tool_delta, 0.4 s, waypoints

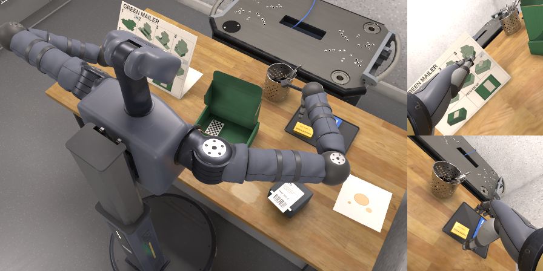R 400 1125 883, 0 100 0, 48 0 88, 90, tips 15 -5 124, 21 99 125, 4 99 125, -12 99 122, -27 97 106. L -241 1145 1088, 21 97 16, -75 26 -60, 29, tips 55 -104 74, 27 -144 97, 4 -153 102, -18 -145 98, -40 -123 86. Base. Camera 2063, 0 83 55, 100 0 0

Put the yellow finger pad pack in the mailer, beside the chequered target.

R472520601499500501501t500500500i500500500m500501500r500500500l499503499 L500500500500500500499t500500500i500500500m500500501r500500499l500500500 B500500500
